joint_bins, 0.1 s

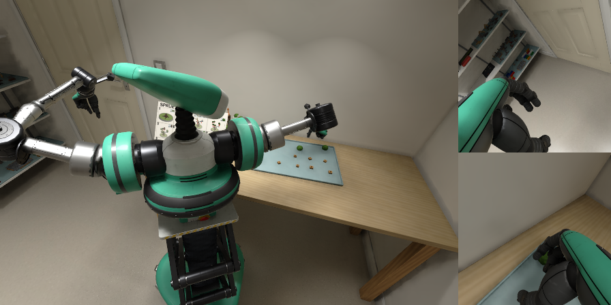R joints 25 109 -56 80 69 -38 109, 345 -783 100, 33 -5 -94, -13 -99 0, 34, tips 16 13 125, 15 80 125, 7 44 74, -10 41 66, -21 39 60. L joints -8 110 36 115 81 -84 67, 475 369 331, 0 0 -100, -85 -53 0, 45, tips 15 -16 124, 24 -76 125, 6 -77 125, -10 -40 66, -21 -39 59. Torso joints 243. Base. Camera -538 44 835, 74 -24 -63, -28 -96 3

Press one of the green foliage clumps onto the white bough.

128 118 130 110 128 124 132 91 128 128 128 128 128 128 128 128 128 128 128 128 128 128 128 128 128 128 128 128 128 128 121 128 128 128 128 128 128 128 128 128 128 128 128 128 128 128 128 128 128 128
